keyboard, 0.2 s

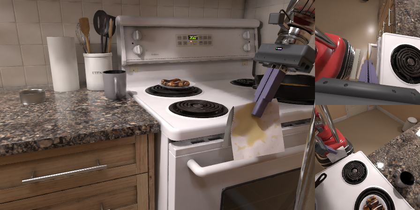R 239 174 531, -42 89 -16, -35 0 94, 2. Camera 1138, 0 29 96, 100 0 0

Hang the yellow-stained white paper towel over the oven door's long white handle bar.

> x1
